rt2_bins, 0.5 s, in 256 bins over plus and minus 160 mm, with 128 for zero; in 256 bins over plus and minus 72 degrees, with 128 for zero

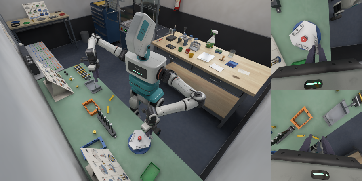R 354 -295 1110, 0 0 -100, -83 -56 0, 43. L 423 348 964, 1 1 -100, -99 16 0, 13. Base. Camera 874 599 1935, -54 -45 -71, -64 76 0

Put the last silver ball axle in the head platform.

0 128 128 128 128 128 128 169 126 101 120 128 128 128 254 128 128 128
